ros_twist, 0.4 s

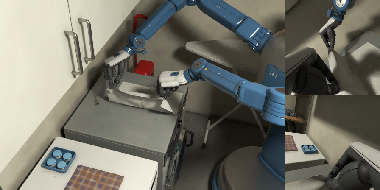R 841 -506 1018, 30 33 -89, 95 -5 31, 0, tips 18 56 177, 23 74 179, 9 64 89, -14 61 80, -31 59 73. L 647 -290 1035, 16 -17 -97, -70 67 -23, 0, tips 21 -54 178, 24 -73 178, 9 -64 89, -14 -61 79, -31 -59 72. Camera 1300 740 2044, -35 -68 -64, -89 46 0

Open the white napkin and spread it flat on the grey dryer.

right_twist: {linear: {x: 0.090, y: 0.093, z: -0.107}, angular: {x: -0.30, y: 0.32, z: -0.02}}
right_gripper: {position: 0.000}
right_thumb: {thumb_x: 0.000, thumb_y: 0.000, thumb_z: 0.000}
right_index: {index_x: 0.000, index_y: 0.000, index_z: 0.000}
right_middle: {middle_x: 0.000, middle_y: 0.000, middle_z: 0.000}
right_ring: {ring_x: 0.000, ring_y: 0.000, ring_z: 0.000}
right_little: {little_x: 0.000, little_y: 0.000, little_z: 0.000}
left_twist: {linear: {x: 0.097, y: 0.095, z: -0.117}, angular: {x: 0.17, y: 0.17, z: 0.04}}
left_gripper: {position: 0.000}
left_thumb: {thumb_x: 0.000, thumb_y: 0.000, thumb_z: 0.000}
left_index: {index_x: 0.000, index_y: 0.000, index_z: 0.000}
left_middle: {middle_x: 0.000, middle_y: 0.000, middle_z: 0.000}
left_ring: {ring_x: 0.000, ring_y: 0.000, ring_z: 0.000}
left_little: {little_x: 0.000, little_y: 0.000, little_z: 0.000}
